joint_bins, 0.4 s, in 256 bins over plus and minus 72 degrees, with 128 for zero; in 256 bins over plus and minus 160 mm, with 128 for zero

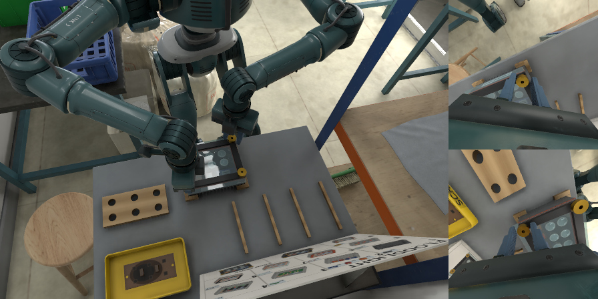R joints 100 52 -111 99 -86 75 161, 472 -263 79, 0 1 -100, -91 42 0, 30. L joints 88 -2 -96 85 -91 84 -144, 398 -97 79, 0 -1 -100, 77 64 0, 30. Torso joints 376. Base. Camera 759 -321 738, -44 24 -86, 44 90 3

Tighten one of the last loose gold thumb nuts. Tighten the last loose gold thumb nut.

127 128 129 128 128 129 50 77 128 128 128 128 127 129 214 77 128 128 128 128
